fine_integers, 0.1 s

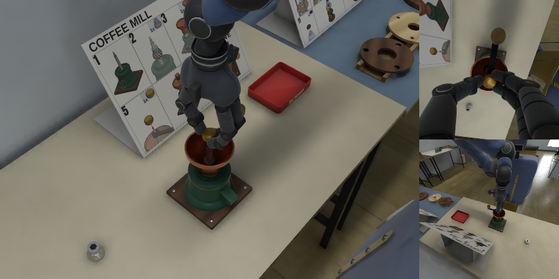R 505 28 210, 0 0 -100, -99 -16 0, 15, tips 0 -22 176, 15 14 177, -15 17 177. Camera 103 434 873, 45 -45 -77, -71 -70 0
50474,2754,21046,23888,-20397,-17,1487,0,-2196,17604,1517,1393,17747,-1517,1690,17710

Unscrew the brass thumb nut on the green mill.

50348,2846,21237,25734,-18013,-38,24,0,108,16599,1517,-235,17046,-1517,44,17028
